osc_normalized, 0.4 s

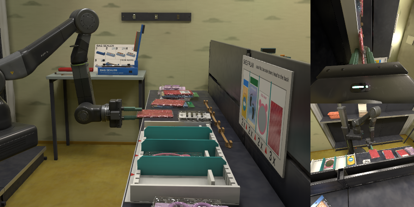R 398 -456 1, 40 -92 0, 0 1 100, 22. Base. Camera -819 -1061 342, 89 39 -22, 40 -92 0

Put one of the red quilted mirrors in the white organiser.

[0.003, -0.015, 0.000, 0.000, 0.000, 0.000, 0.68, 0.000, 0.000, 0.000]
